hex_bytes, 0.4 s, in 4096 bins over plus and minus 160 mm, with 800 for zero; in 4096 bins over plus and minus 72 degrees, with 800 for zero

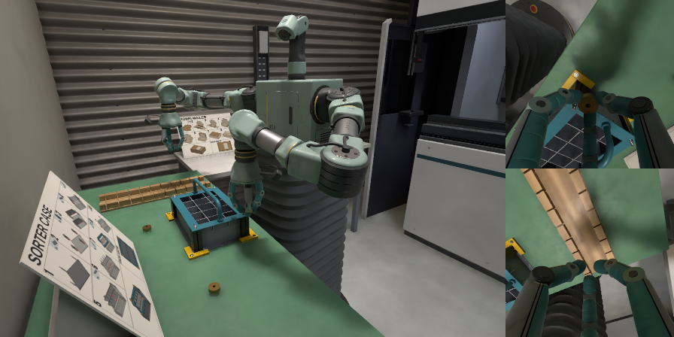R -347 276 1142, -1 100 0, 45 0 89, 14, tips 0 -15 147, 13 7 147, -13 7 146. L -26 362 714, -1 100 -1, 14 0 -99, 20, tips 0 17 145, 17 -10 146, -15 -8 145. Base. Camera 472, -1 32 95, 100 3 0

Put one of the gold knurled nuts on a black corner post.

806800803800800800E748008008008008008008008008007B86EC8537F9801795F74800800800800800800800800800800800800
